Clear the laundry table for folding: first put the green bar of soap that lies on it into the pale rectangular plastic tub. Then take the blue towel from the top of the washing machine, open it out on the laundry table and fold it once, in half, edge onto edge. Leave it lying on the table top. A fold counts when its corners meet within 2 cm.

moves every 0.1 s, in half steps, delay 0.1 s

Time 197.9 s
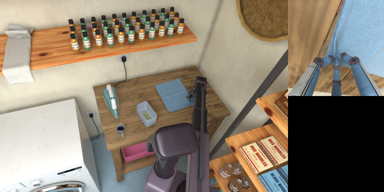C551 R612806488497600509473490596000t500496647i506503646m496505646e609744458

hold
hold
hold
hold
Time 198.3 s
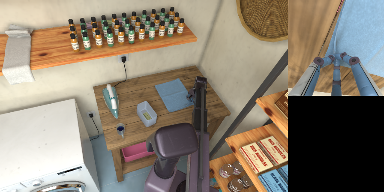C551 R612806488497600509473490596000t500496647i506503646m496505646e609744458

hold
hold
hold
hold
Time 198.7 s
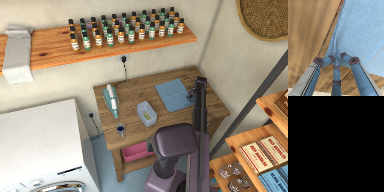C551 R612806488497600509473490596000t500496647i506503646m496505646e609744458

hold
hold
hold
hold
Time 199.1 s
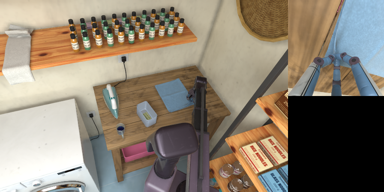C551 R612806488497600509473490596000t500496647i506503646m496505646e609744458

hold
hold
hold
hold
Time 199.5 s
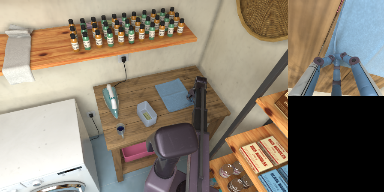C551 R612806488497600509473490596000t500496647i506503646m496505646e609744458

hold
hold
hold
hold
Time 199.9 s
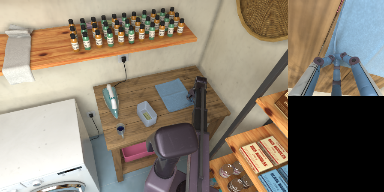C551 R612806488497600509473490596000t500496647i506503646m496505646e609744458

hold
hold
hold
hold
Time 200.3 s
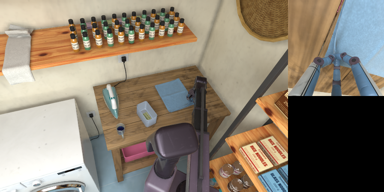C551 R612806488497600509473490596000t500496647i506503646m496505646e609744458

hold
hold
hold
hold
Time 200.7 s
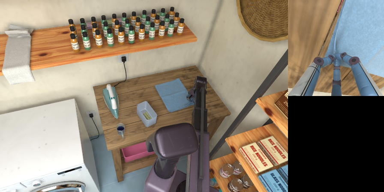C551 R612806488497600509473490596000t500496647i506503646m496505646e609744458

R507500503
R512500504
R512500504
hold
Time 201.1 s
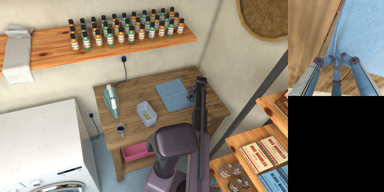C551 R613806489497600509473490596000t500496647i506503646m496505646e609744458

hold
hold
hold
Rt500529478i467481468m532478467
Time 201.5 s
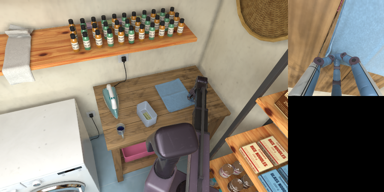C551 R614806489497600509473490596000t500496647i506503646m496505646e610744459

hold
Rt500529477i466481467m533478466
Rt500530475i465480465m534478464
Rt500531475m534477463
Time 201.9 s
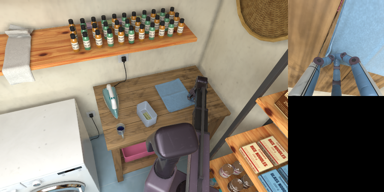C551 R614806489497600509473490596000t500495647i506503646m496505646e610744459

Rt500533473i463479461m536477460
R500496500
R500484500e499484503
R500466500e499466503
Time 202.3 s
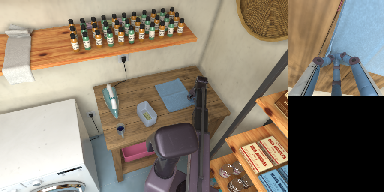C551 R614805489497600509473490596000t500495647i506502646m496505646e610744459

R500446500e500452500
R500430500e500440500
R500424500e502436499
R500422500e502436499
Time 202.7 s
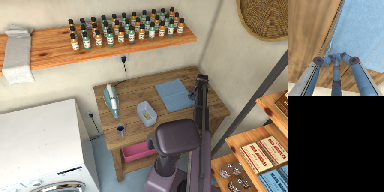C551 R614800489497600509473490596000t500495647i506502646m496505646e610738459

R503420501e500436500
R501424502e501436502
R500422500e500436500
R500422500e498436501
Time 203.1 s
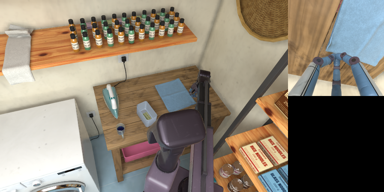C551 R614790489497599510473490596000t500495647i506502646m496505646e610728458

R500424500e498436501
R500426500e499436503
R500434500e499436503
R500448500e499448503
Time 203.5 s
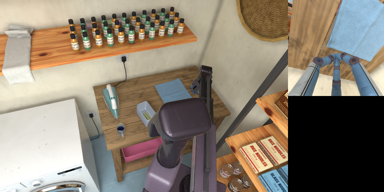C551 R614780489497599510473490596000t500495647i506502646m496505646e610718458

hold
hold
hold
hold
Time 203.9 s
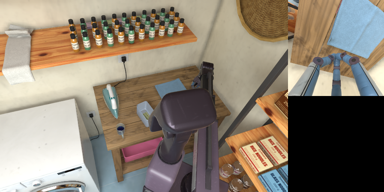C551 R614773489497600509473490596000t500495647i506502646m496505646e610712459

R502500480497500499500
R506500456496500498500t500522483i472485474m527482473
R510502424493500497500t500489499i503502498m496500497
R513502396491500496500t500452503i542525503m457522503
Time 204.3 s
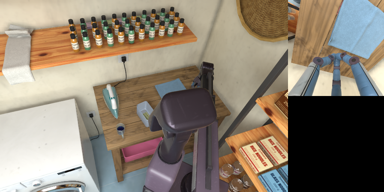C551 R614773487497600509473491596000t500495647i506502646m496505646e610712457

R514502377489500497500t500446502i548530503m450528502
R515500371489500497500i546528501m453527501
R513500387489500497500t500476496
R509500408m489506497
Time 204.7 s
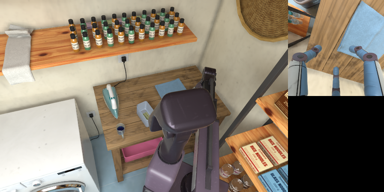C551 R616773471499600504473496596094t500444649i547527649m453527649e611712444

R507500442493500497500
R503500467
R502500487497500499500
hold
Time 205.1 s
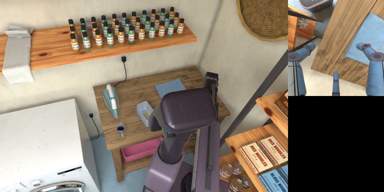C551 R618773459500600500473500596117t500433647i558533647m442533647e611712434

hold
hold
hold
hold
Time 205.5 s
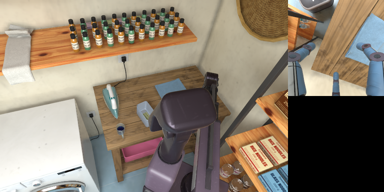C551 R618773458500600500473500596118t500433647i558533647m442533646e611712434

hold
hold
hold
hold
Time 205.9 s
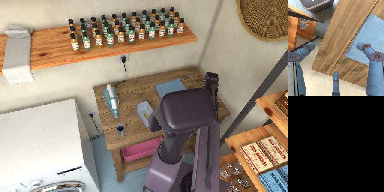C551 R618773458500600500473500596118t500433647i558533647m442533646e611712434

hold
hold
hold
hold
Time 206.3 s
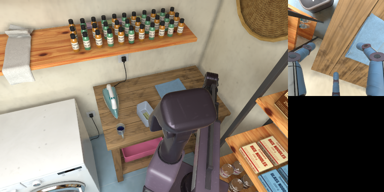C551 R618773458500600500473500596118t500433647i558533647m442533646e611712434

hold
hold
hold
hold
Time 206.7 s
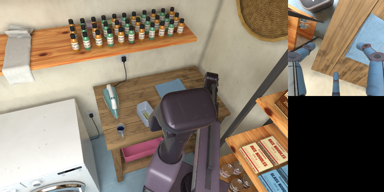C551 R618773458500600500473500596118t500433647i558533647m442533646e611712434

done
